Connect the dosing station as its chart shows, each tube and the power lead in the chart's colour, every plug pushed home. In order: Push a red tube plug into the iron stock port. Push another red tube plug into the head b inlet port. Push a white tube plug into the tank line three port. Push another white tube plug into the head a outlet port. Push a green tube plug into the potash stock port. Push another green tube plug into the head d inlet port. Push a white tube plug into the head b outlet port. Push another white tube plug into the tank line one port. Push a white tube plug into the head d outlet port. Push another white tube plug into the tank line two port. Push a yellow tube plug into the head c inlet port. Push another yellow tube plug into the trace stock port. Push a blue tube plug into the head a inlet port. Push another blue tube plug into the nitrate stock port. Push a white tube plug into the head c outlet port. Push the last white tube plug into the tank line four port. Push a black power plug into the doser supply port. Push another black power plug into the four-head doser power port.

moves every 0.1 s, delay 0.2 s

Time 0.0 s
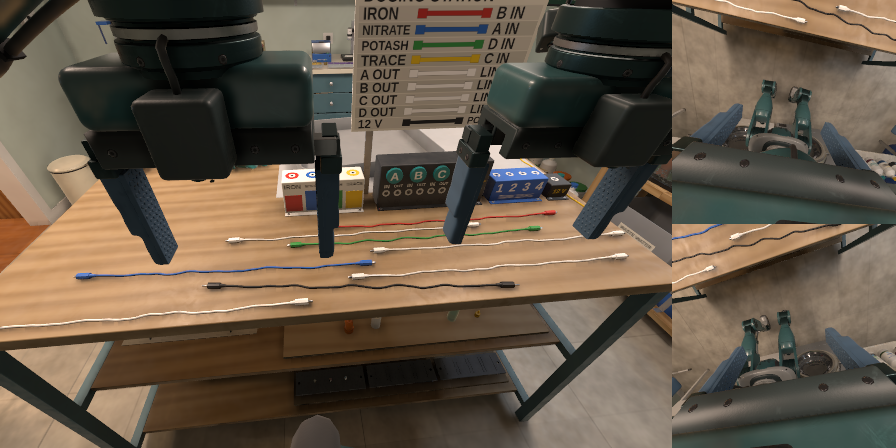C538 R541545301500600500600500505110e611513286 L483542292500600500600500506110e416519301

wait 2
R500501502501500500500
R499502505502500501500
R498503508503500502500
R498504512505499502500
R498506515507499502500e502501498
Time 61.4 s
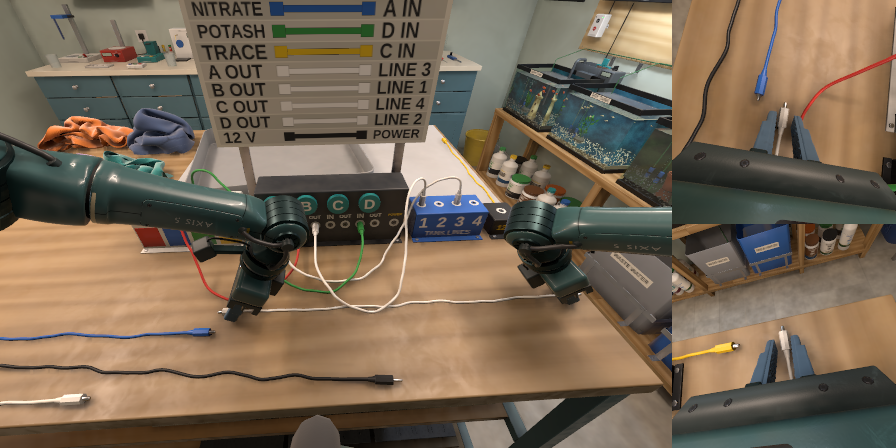C538 R606612338564576505507501400013e618538286 L455613328450586498497500600013e419534305

hold
hold
R498491502501501502500 L503491501500502500500
R495480505502502504500 L506481503500504500500
R493471507503503506500 L510470506500507500500
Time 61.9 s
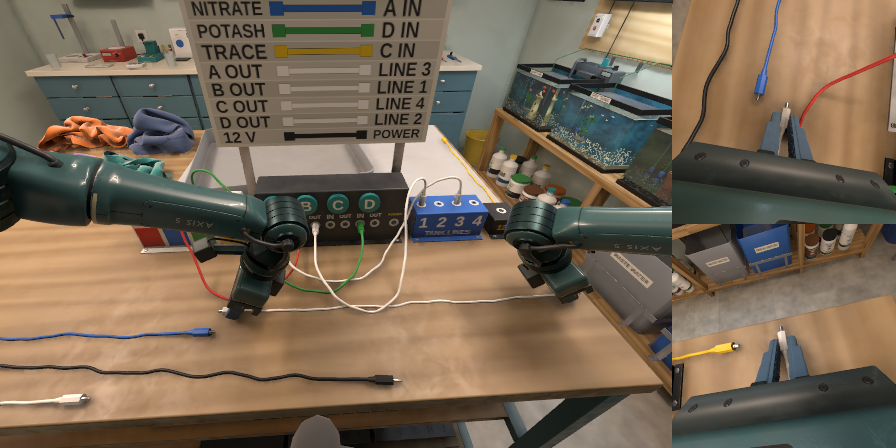C539 R606610338563578505506502400012e619537285 L456610328450586499499501600012e419533305

R491465508504505508500 L513463508500509500500
R487463508505507511500 L516462509500511500500
R485466507507508513500 L519466510500513500500
R485472505507508513500 L521472509500514500500
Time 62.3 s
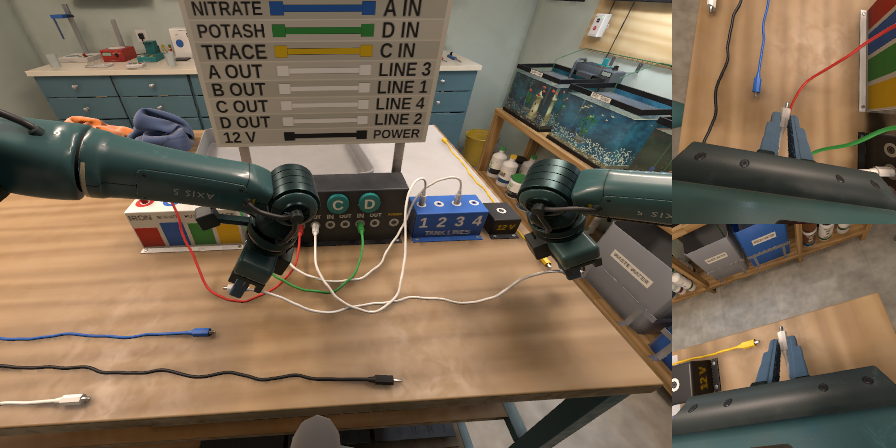C538 R602596341554584506498508400012e620533282 L461596332450586506512500599012e422525304

R484476505507508513500 L521475508500515500500e514484498
R484479505507509513500 L522478509500515500500
R485481504507508514500 L522481509500514500500
R485483504507508514500 L521483508501514500500
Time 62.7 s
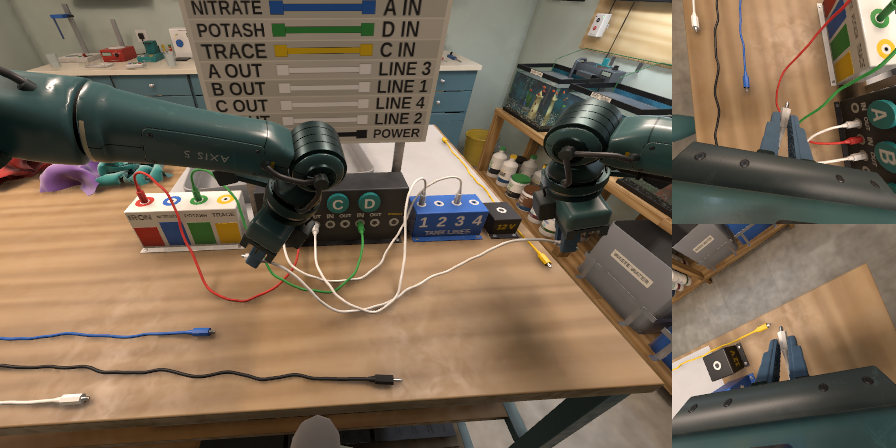C538 R595584344537593510483517403012e622530279 L471584336453587516534501594012e428518304

R485485504507508513500 L522484508501514500500
R485487506508508513500e503495493 L522487509500514499500
R484489508508508514500e502497495 L522490509500514499500
R484490510507508514500 L523492510500515500500
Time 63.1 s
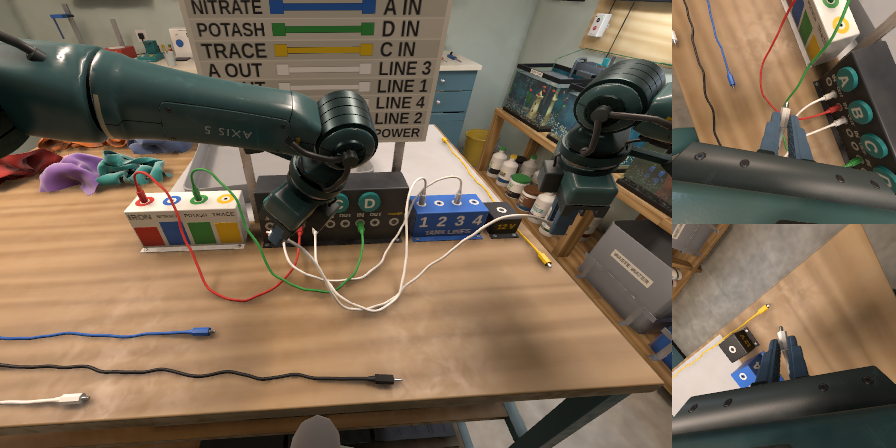C538 R587577346516597519465523409012e623529276 L482577340458587528556500583012e433515303

R484492511507508514500 L524495510500515500500
R485494513507508513500 L524498510501514500500
R485496515507508513500 L524500510501514500500
R485498517508509514500 L525503511500514500500
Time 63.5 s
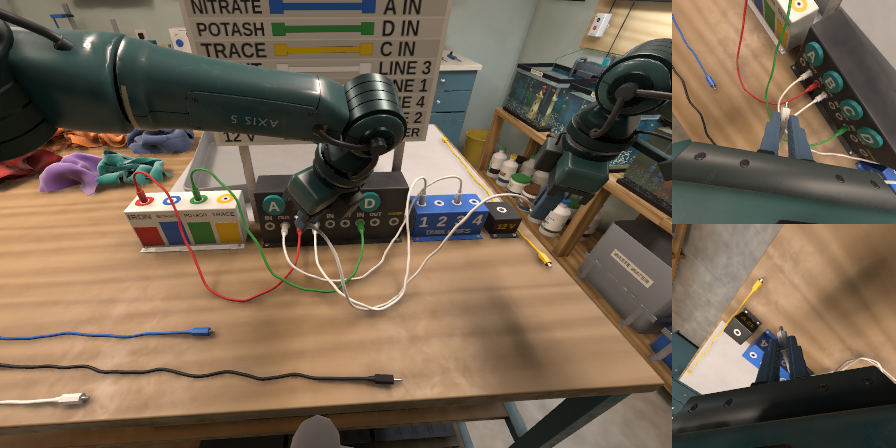C538 R581573351501596527451524416012e624530275 L491575344464586536571500571012e439515304

R486500518508509514500 L526506512500515500500
R486501520508508513500 L527509512500515499500
R485503522507508513500 L528511512500514499500
R485504523507508514500 L527513513500514500500
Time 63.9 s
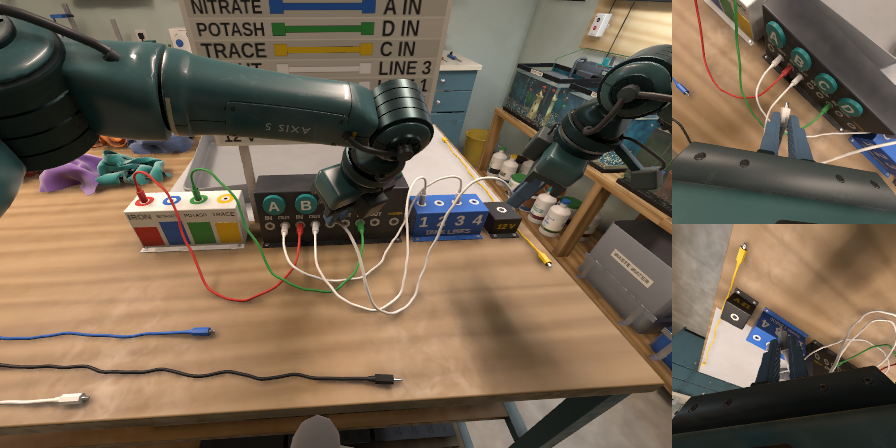C538 R574573360484590540434520428012e624532275 L504578349475587543586500551012e446517305

R485505523508508514500 L526514513500515500500
R486506524508508513500 L525515513501515499500
R485508525508508513500 L523518514501514500500
R484511527508508514500 L520522516500514500500
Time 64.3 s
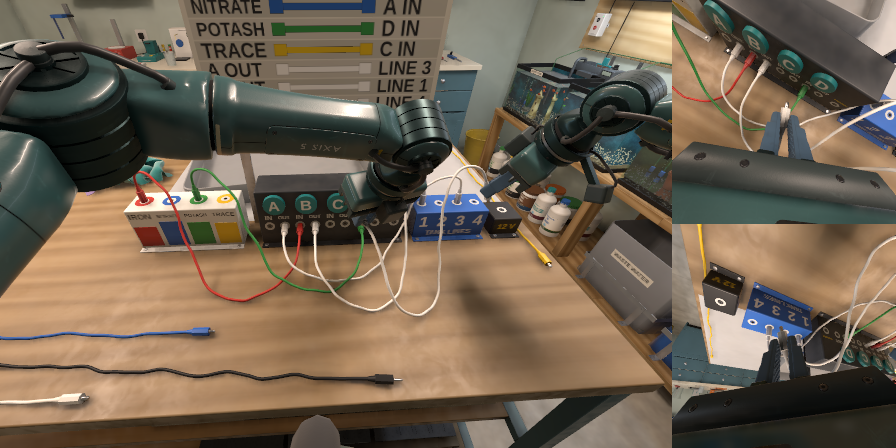C538 R567576371472580552422512439012e623535278 L516585355485586548595500530012e453523306

R484514527507508513500e493507512 L517525517500514500500
R485517526506507511500e491506514 L511527517500512499500
R486518523505505509500e491506513 L504527516500509499500
R490516517504504506500e493507510 L500521513501507500500
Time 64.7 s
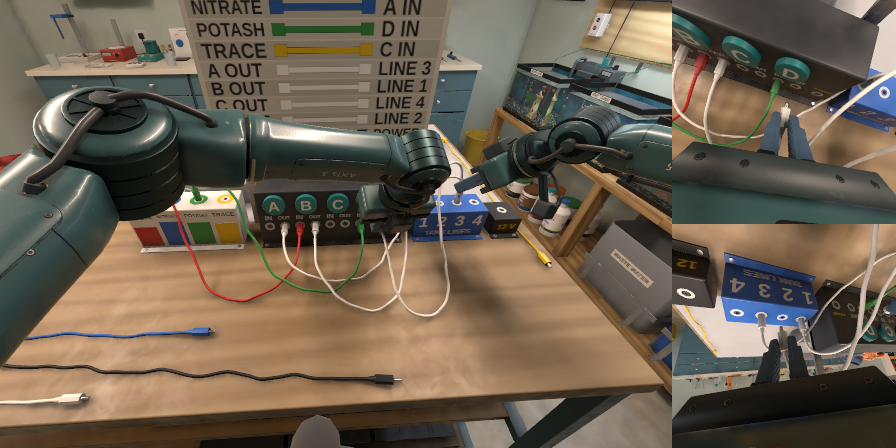C538 R561581381465570562415503448012e620538283 L522595362493587549599500513012e457531307

R494510512503503503500 L500514508500505500500
R497505505502501502500 L500507504500502500500
hold
hold
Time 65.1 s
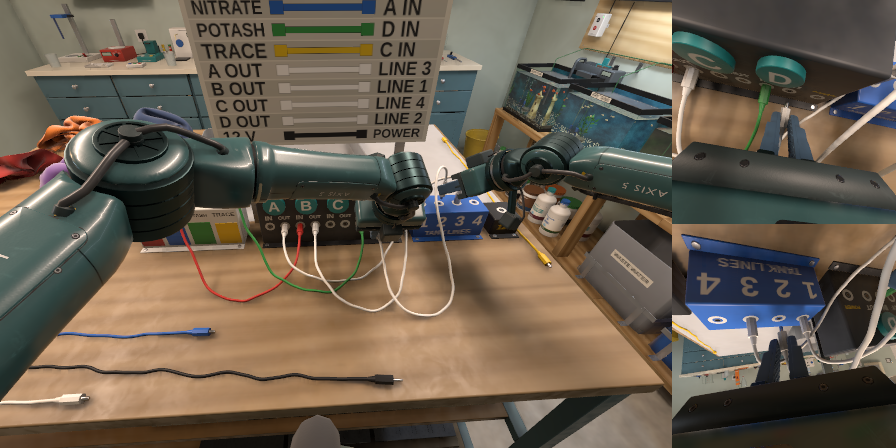C538 R558587387463564567412500452012e618541287 L522602366497586550600500505012e458536308

R500499500
hold
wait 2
R500503501 L499499504
R500507502 L499499507
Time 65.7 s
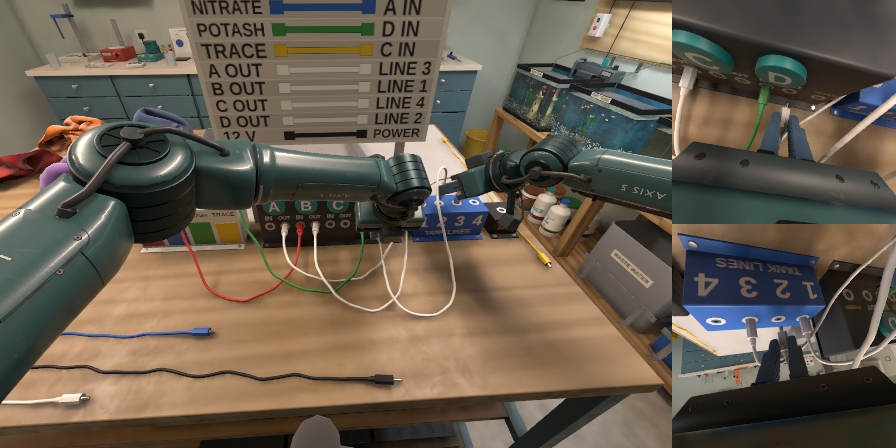C538 R558586387463564567412500452012e618541287 L522602366497586550600500505012e458536308

R500507501 L500500507
R500506500 L500500506
R500505500 L500500505
R500506500 L499500505
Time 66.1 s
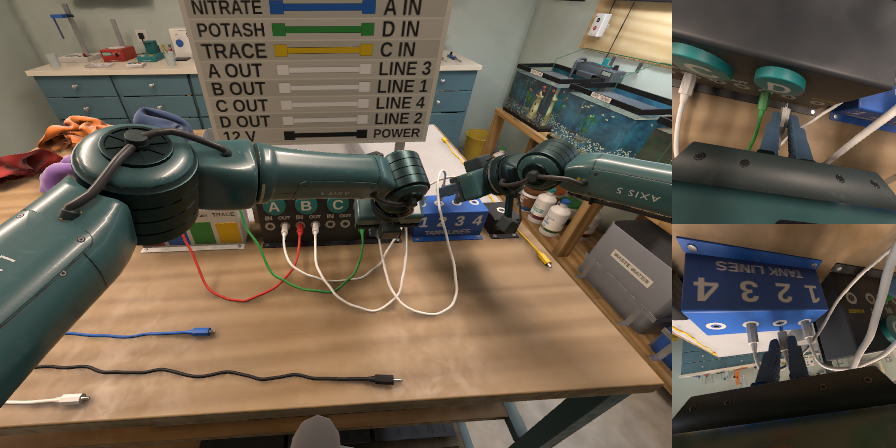C538 R558589387463564567412500452012e617542287 L522601369497587550600500505012e459537308

R500509500 L499500507
R500512500 L499500509
R500515500 L499500510
R500518500 L499500511
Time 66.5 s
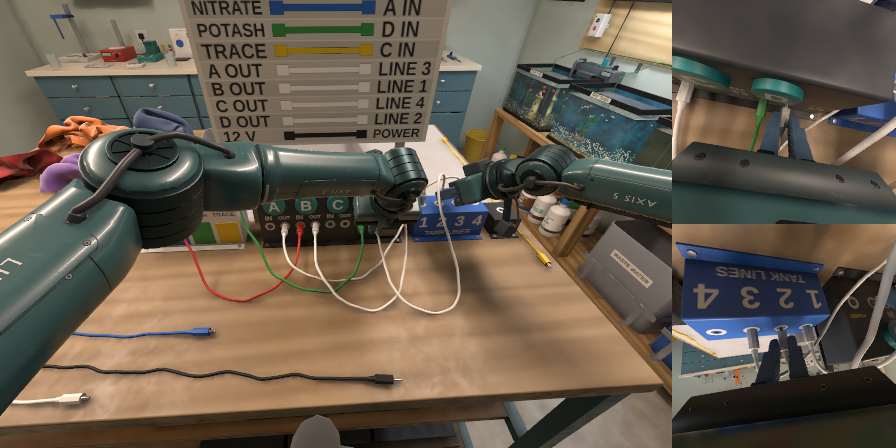C538 R558591388463563568412500452012e617543288 L521602372497587549600500505012e460538308

R500516500497500499500 L499500510
hold
hold
R500508500498500500500 L499500504501500500500
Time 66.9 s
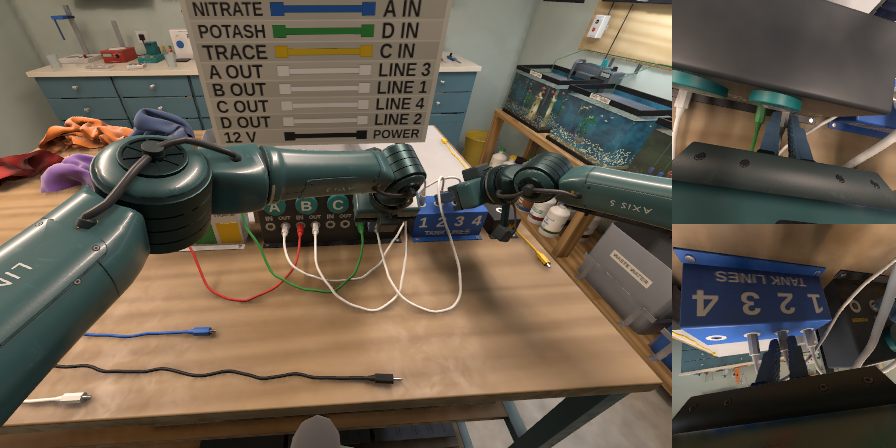C538 R558592388463563569412500452012e617544288 L522602373497587549600500505012e461539308

R500503500500500500500 L499500501500500500500
R500501500
R500501500500500500514 L499500501500500500514
R500501501500500500510 L499500501500500500510
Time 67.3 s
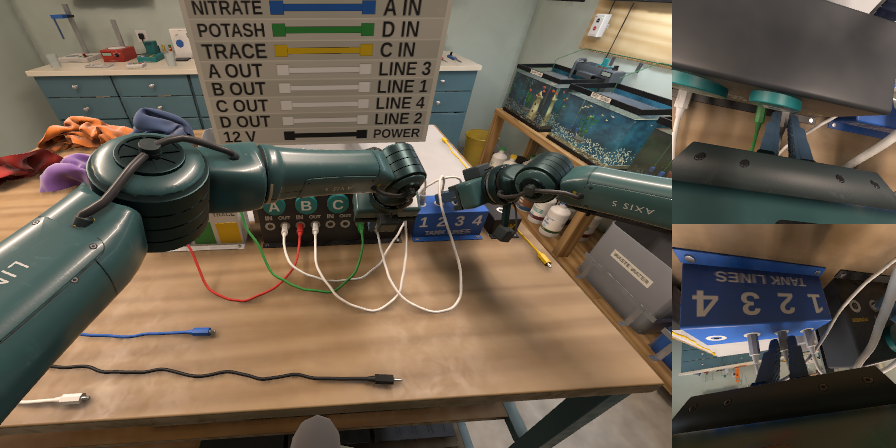C538 R558592387462562569412500452012e618544287 L521601372497587549600500505012e460538307

hold
hold
R500499498 L500498499
R503494493 L500491495
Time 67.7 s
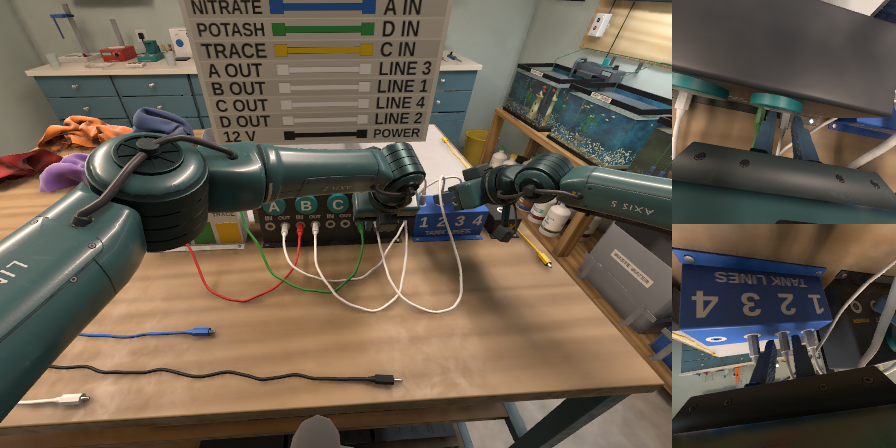C538 R558592388462562569412500452022e618544287 L521601373497587549600500505022e460538307

R507487486 L500482490
R510479478 L501473484
R509475470 L501467481
R507472464 L501463478
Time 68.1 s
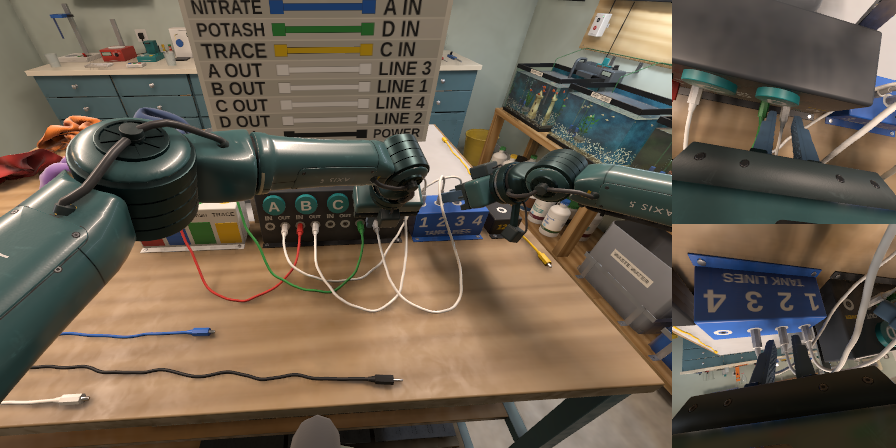C538 R561587381463562569412500452022e622542281 L521594368498587549600500505022e457532307

R506471462499500500500 L500462476
R507474463498500501500 L492464473499499501500
R509481467497499502500 L481469472497497501500
R512490475496499503500 L469476472496495501500
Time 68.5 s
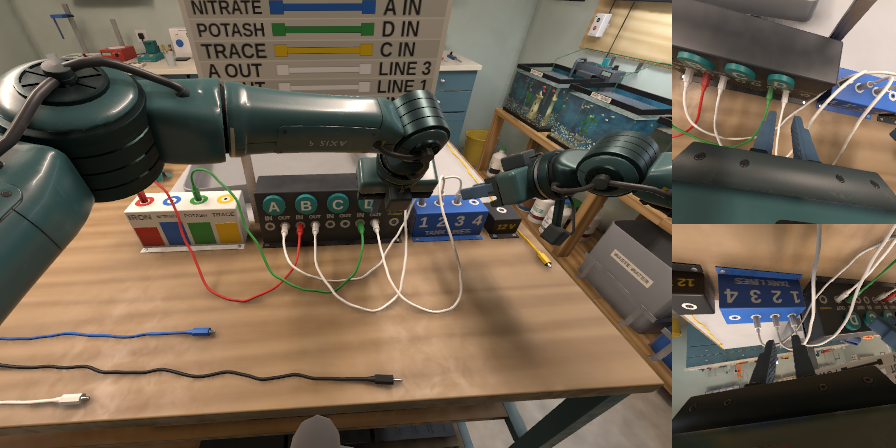C538 R564574365462562568412499452022e629540267 L520577358497587549600500506022e452521306

R514499483494499504500 L460484473495494502500
R515505489494499505500 L456490475494494502500
R516508492494500505500 L453493476494493502500
R517509494493500505500 L453493477494493502500
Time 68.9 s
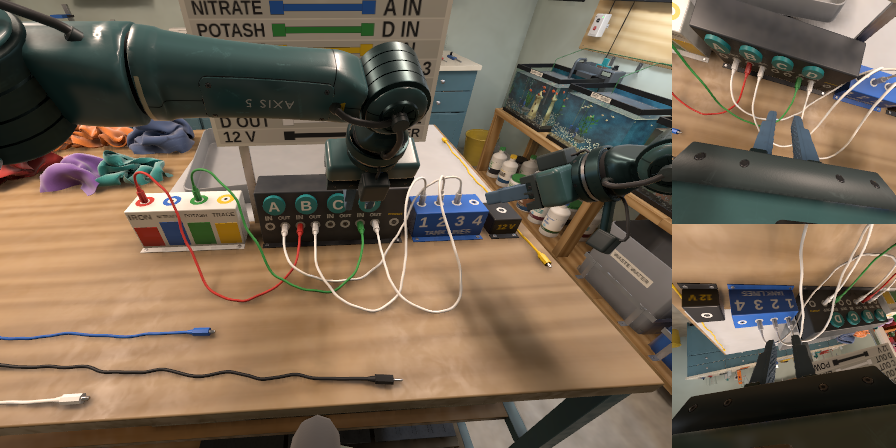C538 R570573357458565563413491451022e632541258 L504569345492590543599503513022e436514303

R516509495493500505500 L454493477494493502500
R517508496493500504500 L453495477495493502500e463492485
R516508497493499503500 L453496477495492503500
R516508498492499503500 L452496478495491504500
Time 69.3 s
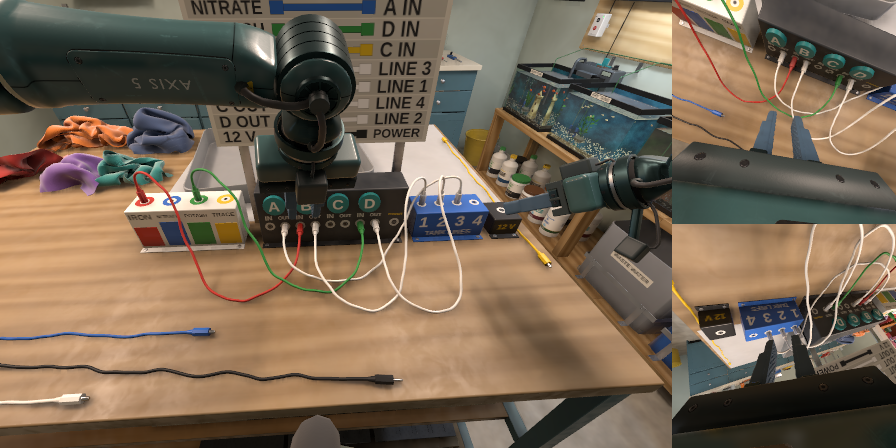C538 R578577354453568556414479453022e633542254 L483566335485593535597507523022e419510298

R516508500491499502500 L452496478496491504500
R516507502490498501500 L452496478497491504500
R516506503489498501500 L451496478498490505500
R517506506488498500500 L450497478499488506500e470499475
